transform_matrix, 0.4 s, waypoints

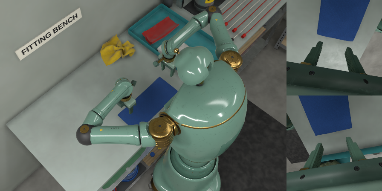R 401 -157 902, -3 0 -100, 100 -1 -3, 55. L 403 171 902, -3 0 -100, -100 0 3, 54. Base. Camera -160 648 2330, 34 -36 -87, -72 -69 1
right matrix: 0.006 0.999 -0.033 0.401 1.000 -0.006 0.003 -0.157 0.002 -0.033 -0.999 0.902; gripper: 0.055
left matrix: -0.001 -0.999 -0.035 0.403 -1.000 0.001 0.002 0.171 -0.002 0.035 -0.999 0.902; gripper: 0.054
base: 0.000 0.000 0.000

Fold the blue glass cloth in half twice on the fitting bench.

right matrix: 0.006 0.999 -0.035 0.380 1.000 -0.006 0.004 -0.157 0.004 -0.035 -0.999 0.913
left matrix: -0.002 -0.999 -0.041 0.383 -1.000 0.001 0.003 0.173 -0.003 0.041 -0.999 0.914
